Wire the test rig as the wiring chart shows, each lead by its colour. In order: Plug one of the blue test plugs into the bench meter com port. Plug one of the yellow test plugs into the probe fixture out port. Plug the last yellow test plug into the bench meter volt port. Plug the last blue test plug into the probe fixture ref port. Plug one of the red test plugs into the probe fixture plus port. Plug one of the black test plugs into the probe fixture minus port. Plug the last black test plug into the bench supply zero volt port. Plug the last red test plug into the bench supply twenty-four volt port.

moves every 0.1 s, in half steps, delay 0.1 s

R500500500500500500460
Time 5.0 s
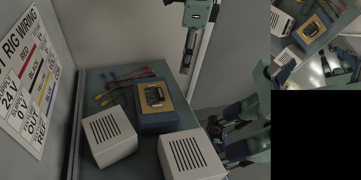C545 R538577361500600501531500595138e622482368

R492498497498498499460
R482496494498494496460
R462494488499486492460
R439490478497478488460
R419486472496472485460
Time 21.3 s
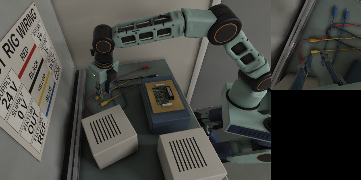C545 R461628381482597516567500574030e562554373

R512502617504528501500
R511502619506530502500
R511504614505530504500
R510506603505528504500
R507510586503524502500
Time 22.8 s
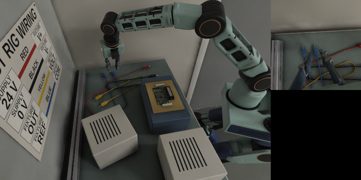C545 R466634428488595529593500537030e558557386

R495538506500502500500
R497532508
R496522505
R498512503
R499506502500500500470
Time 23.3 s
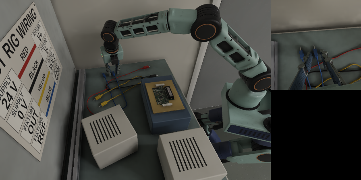C545 R465641429489595529593500536030e556560386

hold
hold
hold
hold
hold
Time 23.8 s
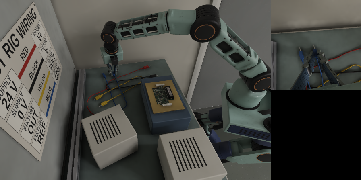C545 R464642429489595529593500536011e556560386

R500498500
R501488498500498500500
R501474496500492500500
R503462482500480500500
R505452469500470500500e531468488
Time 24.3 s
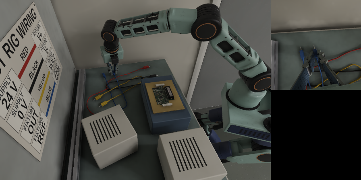C545 R464639429488595528592500538011e557559386

R510440453500462500500
R512432439500456500500
R514430433500454500500
R514432429501454498500
R515434427501456498500
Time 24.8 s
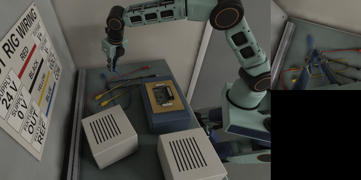C545 R468621413477595522569500572011e571546383

R517436426498454499500
R521440426498452499500
R523446428498452499500
R528452424500450500500
R532464422500450500500
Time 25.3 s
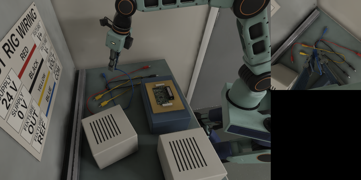C545 R473605393470595510531500595011e583538382

R537480418498450499500
R541496419498452499500
R544516418498454499500
R548530416498454499500
R546544420500456500500
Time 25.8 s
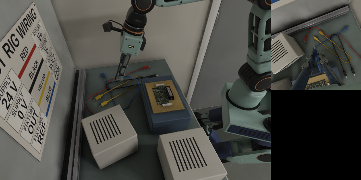C545 R484603371469595495485500599011e594533382

R544554426500460500500
R536566440498466499500
R527574453498476499500
R517574470498488499500
R510570483
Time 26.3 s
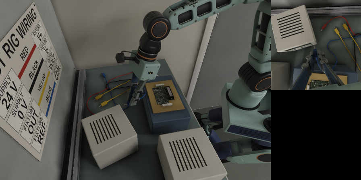C545 R493618354471595486456500590011e597532381

R507558490
R505542494
R502524497
R501512498
R501506498
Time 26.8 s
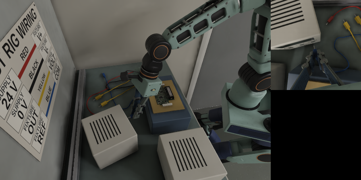C545 R495632351472595486454500589011e594533380

hold
hold
hold
R496500499499500502500
R491502499
R490502497
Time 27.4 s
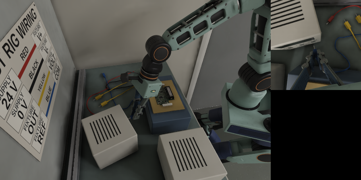C545 R495633351472595485454500589011e593533380

R488500496499500502500
R487498493
R487500493
R487502493
R489502495
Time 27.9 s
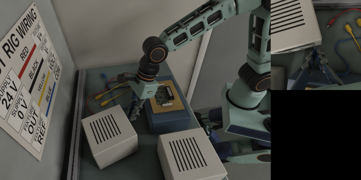C545 R491633350471594485454500589011e590535379

R491500496
hold
hold
hold
hold
R491502496500502503500
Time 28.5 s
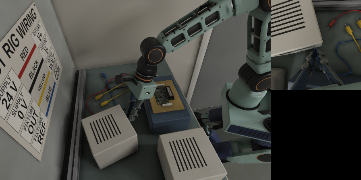C545 R490633349471595485454500589011e590535379

R485502494499502504500
R480502490498500506500
R477502491
R481502492
hold
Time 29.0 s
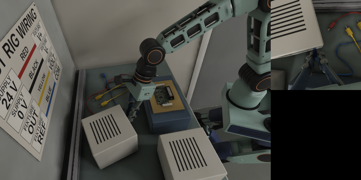C545 R489633348470594485454500589011e588535379

R492500497499500502500
R497500500500500500500
R502500501
R503500502501502498500
R505500504
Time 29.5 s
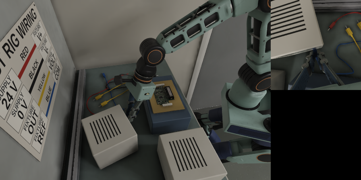C545 R489633348470594485455500589011e589535379

hold
hold
R505500504501500498515
hold
hold
R500500500
